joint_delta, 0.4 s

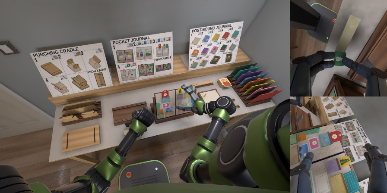R joints 44 -6 113 48 -114 -52, 462 -296 1035, 75 63 -19, 41 -24 88, 126, tips 0 -74 146, 12 73 147, -12 73 147. L joints -47 0 104 -32 -93 -119, 376 -26 896, -14 2 -99, 93 36 -12, 15, tips 0 16 129, 12 -16 131, -12 -16 130. Torso joints 712. Base. Camera 100 -14 1704, 52 -9 -85, -18 -98 0

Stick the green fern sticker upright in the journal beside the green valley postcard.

R500500500500500500499t500500500i500500500m500500500 L429507467355500576498t500499500i500501500m500500500 B500500500
